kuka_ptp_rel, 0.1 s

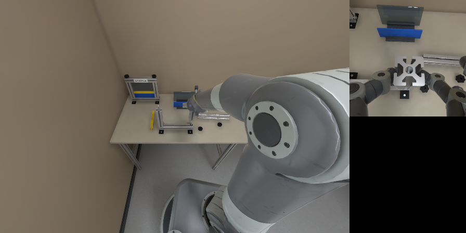R joints -55 6 -37 130 -39 8 134, 599 153 271, 65 9 -75, 16 -99 2, 32, tips 0 -29 175, 30 95 176, 0 26 177, -30 95 176. Torso joints 805. Base. Camera 16 171 821, 64 12 -76, 19 -98 0

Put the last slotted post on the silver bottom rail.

PTP_REL {A1 -2.51, A2 3.13, A3 -3.27, A4 0.71, A5 1.03, A6 -4.02, A7 2.36}
GRIP(16.8)
